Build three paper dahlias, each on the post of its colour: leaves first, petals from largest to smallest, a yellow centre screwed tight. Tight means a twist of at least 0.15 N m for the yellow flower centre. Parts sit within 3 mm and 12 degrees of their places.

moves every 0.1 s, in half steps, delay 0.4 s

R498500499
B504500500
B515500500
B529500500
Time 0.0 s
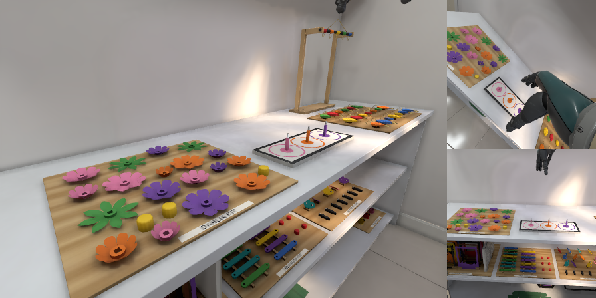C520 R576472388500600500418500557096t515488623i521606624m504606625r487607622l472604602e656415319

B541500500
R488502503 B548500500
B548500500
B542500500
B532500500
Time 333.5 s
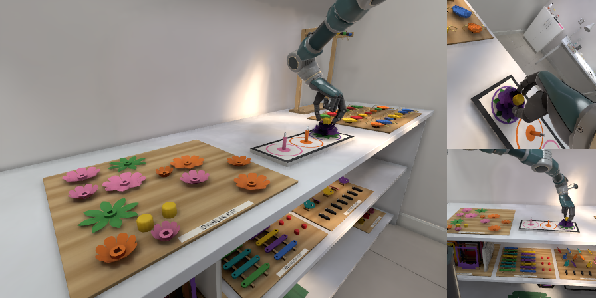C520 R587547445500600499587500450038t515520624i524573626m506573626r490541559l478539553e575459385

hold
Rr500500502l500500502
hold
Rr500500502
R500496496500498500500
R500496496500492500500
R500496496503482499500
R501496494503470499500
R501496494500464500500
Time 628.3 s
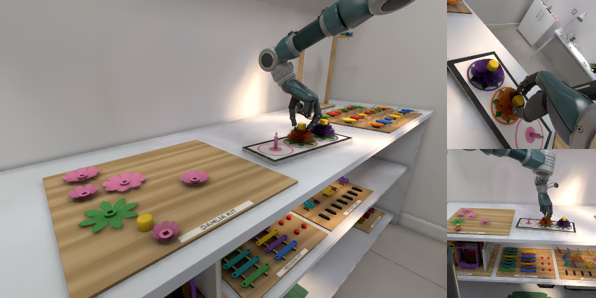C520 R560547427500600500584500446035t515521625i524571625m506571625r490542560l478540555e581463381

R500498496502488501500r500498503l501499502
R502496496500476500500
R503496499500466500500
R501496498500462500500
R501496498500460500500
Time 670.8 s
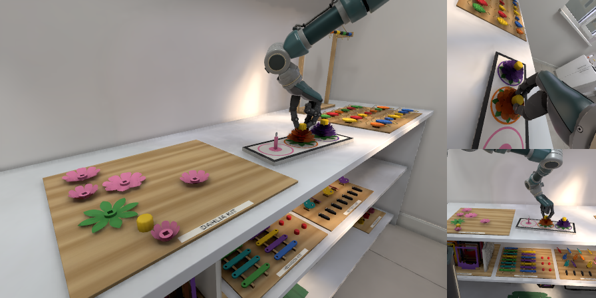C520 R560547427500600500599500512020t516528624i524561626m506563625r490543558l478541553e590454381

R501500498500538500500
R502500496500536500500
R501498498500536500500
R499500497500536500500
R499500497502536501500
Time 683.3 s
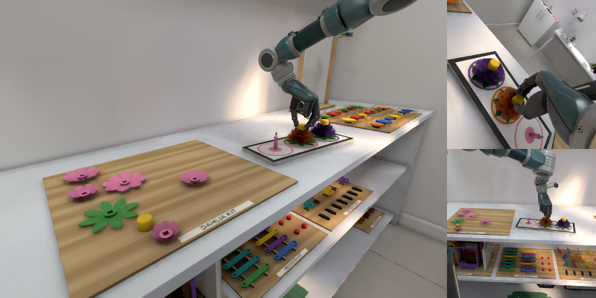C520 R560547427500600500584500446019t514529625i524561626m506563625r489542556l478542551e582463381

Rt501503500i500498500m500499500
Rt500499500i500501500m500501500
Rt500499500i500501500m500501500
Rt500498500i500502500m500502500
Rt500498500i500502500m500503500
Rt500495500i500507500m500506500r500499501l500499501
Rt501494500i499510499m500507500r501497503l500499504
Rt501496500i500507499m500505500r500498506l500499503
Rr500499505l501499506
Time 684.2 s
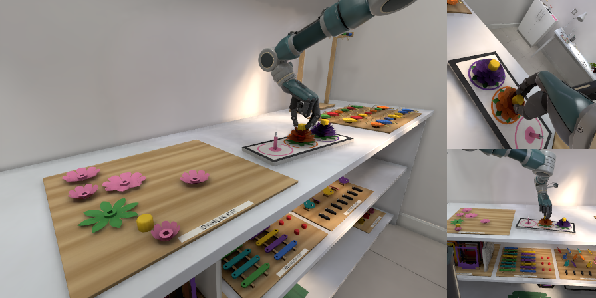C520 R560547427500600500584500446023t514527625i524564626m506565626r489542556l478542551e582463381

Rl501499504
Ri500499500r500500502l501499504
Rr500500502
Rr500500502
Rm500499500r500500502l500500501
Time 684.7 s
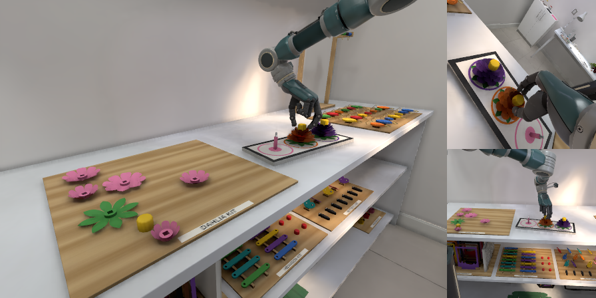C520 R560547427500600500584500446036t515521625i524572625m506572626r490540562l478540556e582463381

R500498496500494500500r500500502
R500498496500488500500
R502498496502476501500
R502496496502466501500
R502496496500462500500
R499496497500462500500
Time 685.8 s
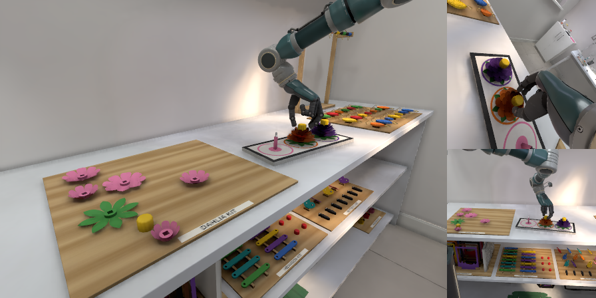C520 R560546427500600500597500478036t515521625i524571625m506572626r490540566l479539560e586460381

R499498497500460500500
R501498498502460501500
R501498498502462501500
R501498498500462500500
R499498497500460500500
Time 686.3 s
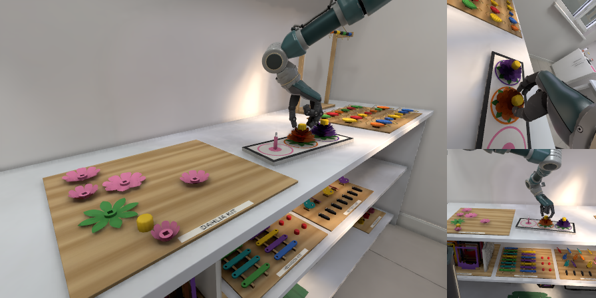C520 R560547427500600499598500518036t515521625i524571625m506572626r490540566l479539560e590454380

R499498497500460500500
R500498496500462500500
R501498498502462501500
R502498496500460500500
R499498497500460500500
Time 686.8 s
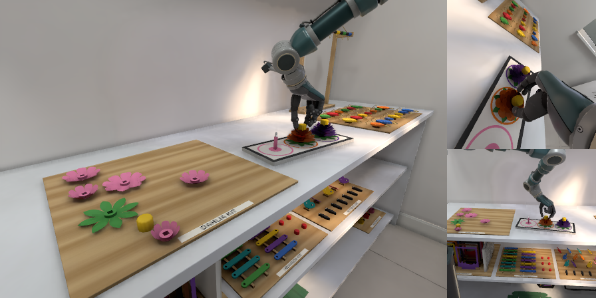C520 R560547427500600500585500552036t515521625i524571625m506571626r490540566l479539560e594448380

R499498497500462500500
R500498496499462502500
R501498498501460503500
R499498497502460501500
R500500496500462500500
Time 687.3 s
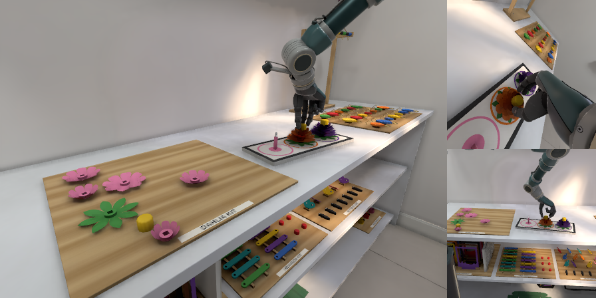C520 R560547427501600500561500579036t515521625i524571625m506571626r490540566l479539560e597441379

R501498498500462500500
R499498497500460500500
R500498496500460500500
R499500497500462500500
R501500498502462501500
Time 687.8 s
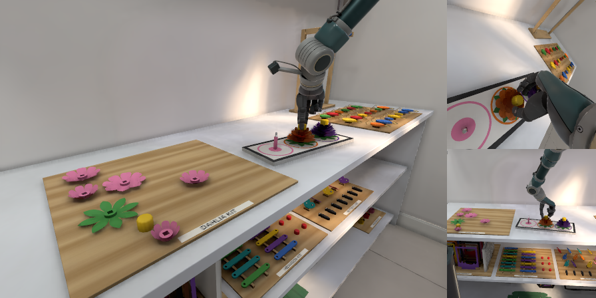C520 R559547427500600500532500595036t515521625i524571625m506571626r490540566l479539560e598435378

R501500498501462503500
R500500496499472502500
R501498498500484500500
R499498497500492500500
hold
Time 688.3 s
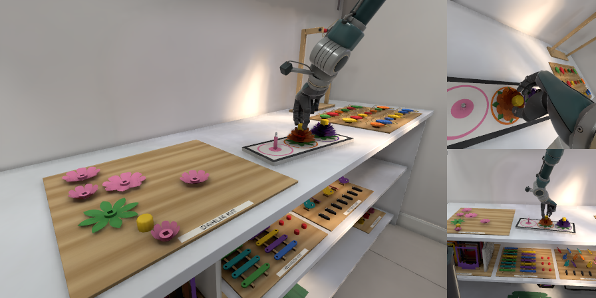C520 R559547427500600500492500600036t515521625i524571625m506571626r490540566l479539560e599429378

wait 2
R501498498t500507500i500495500m500494500
hold
R503498499t500507500i500495500m500494500
R501498498t500506500i500495500m500494500
Rt500501500i500495500m500494500
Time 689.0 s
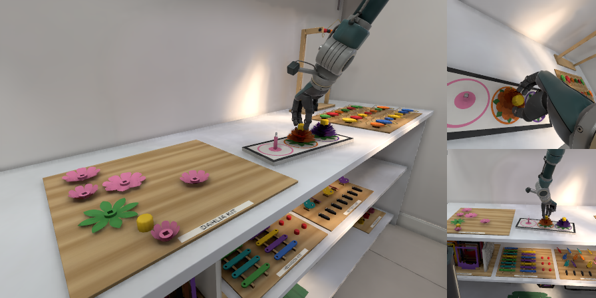C520 R559547427500600499484500599036t515521625i524571625m506571626r490540566l479539560e599428378

Rt500501499i500494500m500494500
Ri500494500m500499499
Rt500508498i500498499m500497498
Rt501516496i499497498m500494497r500501498l500500498
Rt501518496i499496498m500493497r500500497l501500497
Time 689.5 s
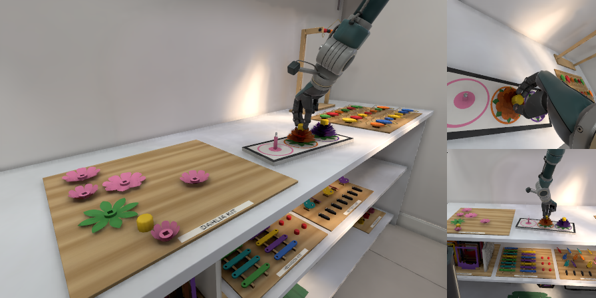C520 R560547427500600500484500599021t515527625i524563626m506563626r490540566l479539560e599428378

Rt501516496i499495498
Ri499494498m499492497r500500497l501501497
Rr500500497
Rl500500498
Rr500500497l500500498
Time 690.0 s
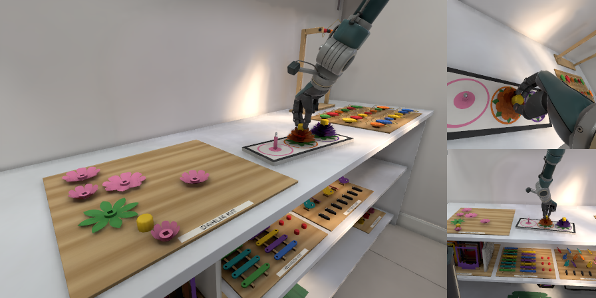C520 R560547427500600499484500599019t515529625i524562625m507563626r490540564l479539558e599428378

hold
Rr500501497l500501498
hold
hold
Rr500501498l500501498
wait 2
R501498498502504501500r500502499
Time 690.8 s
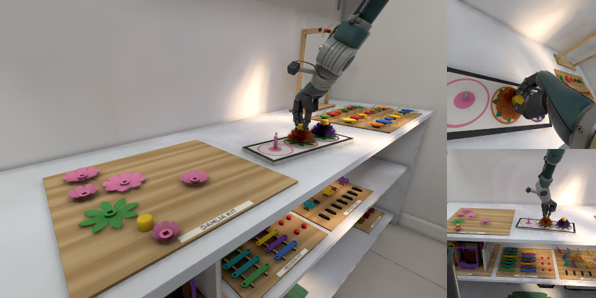C520 R560547427500600499484501599018t515529625i524562625m506562626r490541558l478541552e599428378

R501498498502510501500
R499498497500518500500
R499498497500526500500
R501498498500530500500
R501498498500530500500
R501498498501530498500
R499498497501530498500
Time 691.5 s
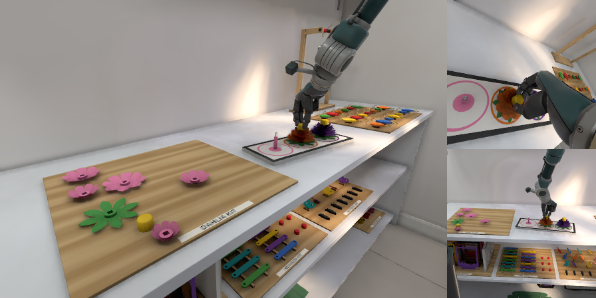C520 R560547427500600500494500600018t515529625i524562625m506562626r490543555l478542551e599429378

R501498498500530500500
R501498498500530500500
R499498497500530500500
R499498497500530500500
R502498496500530500500
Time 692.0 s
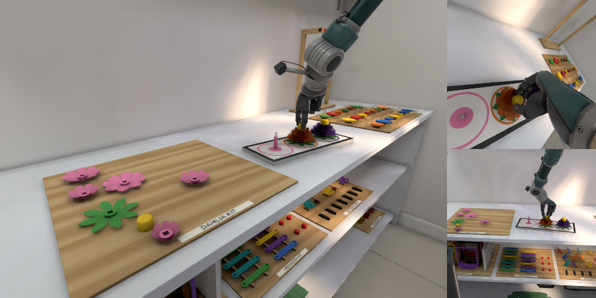C520 R560547427500600500519500598018t515529625i524562625m506562626r490543555l478542551e599432378

R501498498500530500500
R501498498500530500500
R502498496500530500500
R502498496500528500500
R500498496500530500500
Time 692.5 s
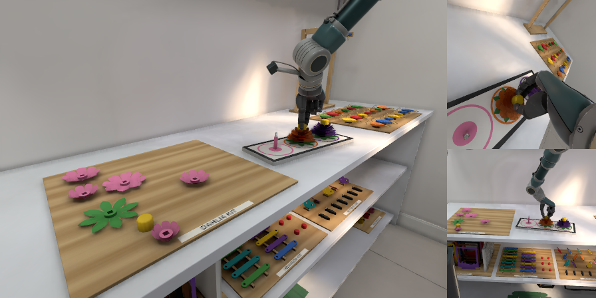C520 R560547427500600500548500588018t514529625i524562625m506562626r490543555l478542551e598438379

R499498497500530500500
R499498497500530500500
R499498497501530498500t503514496i498494498
R500498496501530498500
R500498496500530500500
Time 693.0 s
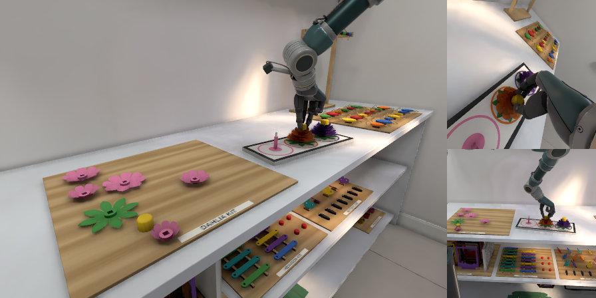C520 R560547427500600500570500571018t514529625i524562625m506563626r490543555l478542551e596443379

R501498498500528500500
R501498498500528500500e487516505
R501498498500530500500
R501498498500530500500
R501498498500530500500
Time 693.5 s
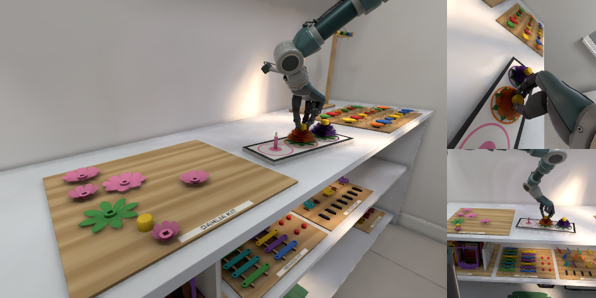C520 R560547427500600500587500549018t516529625i523563625m506562626r490543555l478542551e594449379

R501498498500530500500
R502498496500530500500t500514496
R502498496500530500500
R499498497500530500500
R499498497500530500500
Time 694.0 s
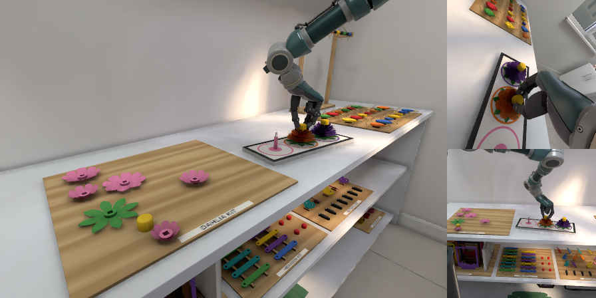C520 R560547427500600500597500524018t516529625i523562625m506562626r490543555l478542551e591453380

R500498496500530500500
R500498496502530501500
R502498496502530501500
R502498496500530500500
R501498498500530500500
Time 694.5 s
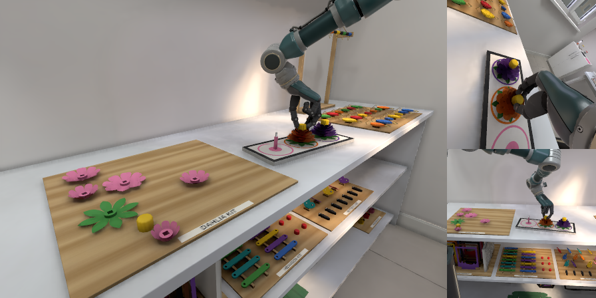C520 R560547427500600500600500496018t515529625i523562625m506562626r490543555l478542551e588458381

R501498498500528500500
R501498498500528500500
R501498498500530500500
R501498498500530500500
R500498496500522500500
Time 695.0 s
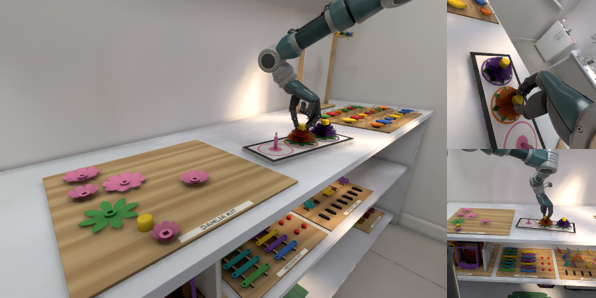C520 R560547427500600500595500468018t514529625i523562625m506562626r490543555l478542551e585461381

R500498496500514500500
hold
hold
Rt501511498i500495499m500494498
Rt500504499i500498499m500498499
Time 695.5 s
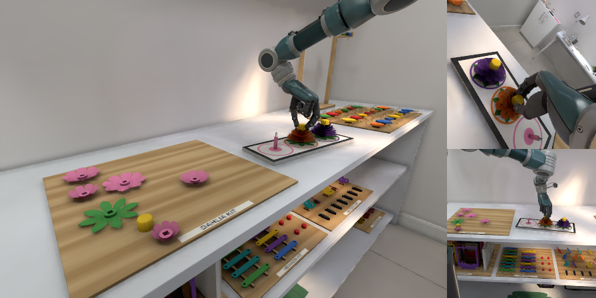C520 R560547427500600500585500447018t514529625i523562625m506562626r490543555l478542551e582463381

Rt500499500i500501500m500501500
Rt500499500m500501500
Rt500498500i499502500m500502500
Rt500498500i500503500m500502500
R501498498t500495500i500506500m500507500r500499501l500499501
Rt500495499i500508500m500507499r500499502
Ri500505500r500498506l501498505
Rr500499504l501499504
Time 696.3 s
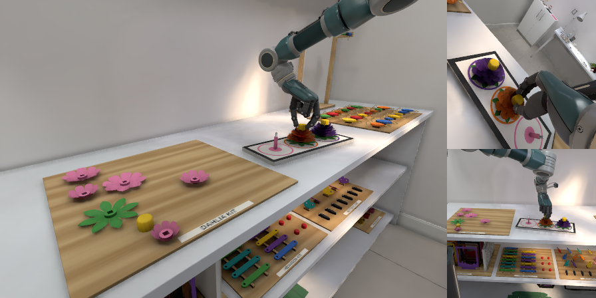C520 R560547427500600500584500446024t514526625i523565625m506565626r490543555l478542551e582463381

Rt501499500r500497505
Rr500498504l500500502
hold
R502498496502494501500l500500502
R502498496502488501500r500501501l500500502
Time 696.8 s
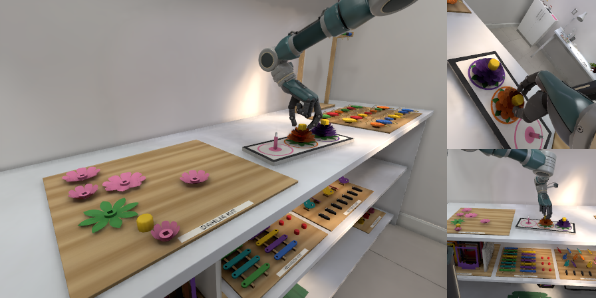C520 R560547427500600500584500446035t514522624i523572625m506572625r490541561l479540555e582464381

R502498496500476500500r500501501
R499496497500466500500r500501502l500499502
R499496497500462500500
R501496498500460500500
R502498496501460498500
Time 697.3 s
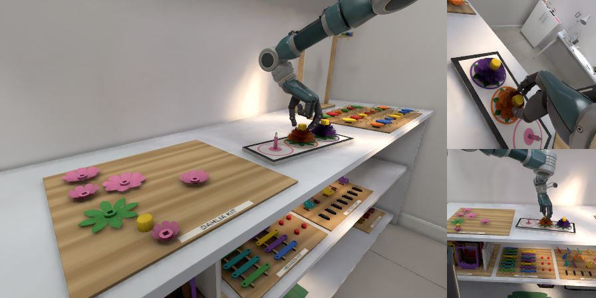C520 R560547427500600500589500454036t515521624i523572625m506572625r490540565l478540558e583462381

R500498496502460501500
R499498497500462500500
R501498498500462500500
R501498498500460500500
R499498497500460500500
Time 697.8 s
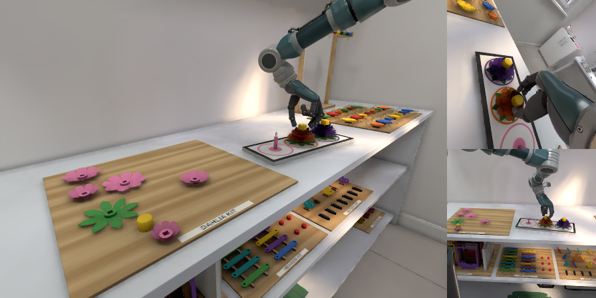C520 R560547427500600500599500489036t515521624i523572625m506572625r490540566l478539559e588458381

R499498497500462500500
R499498497502462501500
R502498496502460501500
R502498496500460500500
R501498498500462500500
